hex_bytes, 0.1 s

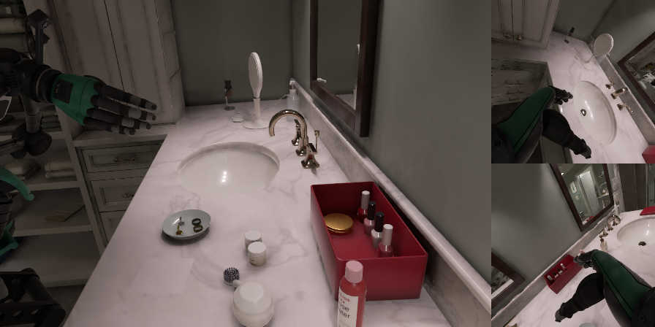R -204 136 605, 75 45 48, 54 -2 -84, 96, tips 15 -12 123, 21 106 124, 4 106 125, -13 107 122, -28 104 102. L -469 202 1037, 83 47 -29, -15 -31 -94, 96, tips 15 12 123, 21 -106 124, 4 -106 125, -13 -107 122, -28 -104 102. Camera 1387, -3 40 91, 100 7 0

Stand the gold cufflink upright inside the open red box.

8018008018008008000008008008007E680080080074D80080079A80D8007F380D8018077F9800800800000800800800800800800800800800800800800800800800
